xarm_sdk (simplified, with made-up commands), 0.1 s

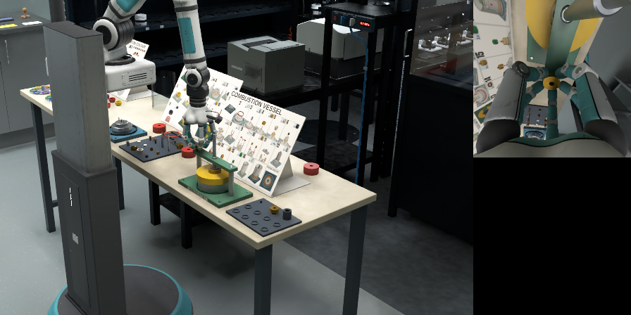R 210 -297 994, 0 0 -100, -73 68 1, 28, tips 0 -24 146, 21 -7 145, 12 17 145, -12 18 146, -21 -7 145. Base. Camera -1011 -2031 1855, 58 72 -40, 78 -63 1
arm.set_servo_cartesian([210.2, -297.4, 994.5, 179.7, 0.0, -132.8])
arm.set_gripper_position(149)
arm.move_thumb(0.0, -23.6, 145.6)
arm.move_index(21.0, -6.6, 145.2)
arm.move_middle(11.6, 16.9, 144.6)
arm.move_ring(-12.1, 17.9, 145.7)
arm.move_little(-21.2, -7.2, 145.4)
base.move(0.0, 0.0, 0.0)

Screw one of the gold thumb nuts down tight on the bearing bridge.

arm.set_servo_cartesian([211.2, -297.2, 994.9, 179.7, 0.0, -114.8])
arm.set_gripper_position(178)
arm.move_thumb(0.0, -26.0, 145.9)
arm.move_index(23.7, -7.3, 145.5)
arm.move_middle(13.3, 18.8, 145.1)
arm.move_ring(-14.0, 19.9, 146.0)
arm.move_little(-24.0, -8.1, 145.8)
